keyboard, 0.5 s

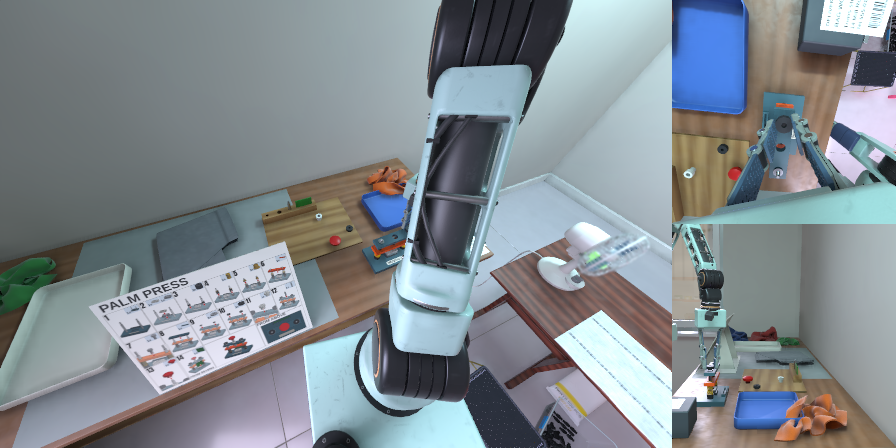R 251 588 467, 1 100 -2, 70 -2 -71, 26. Base. Camera 736, 0 78 63, 100 0 0

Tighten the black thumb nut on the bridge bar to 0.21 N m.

> e16 x26
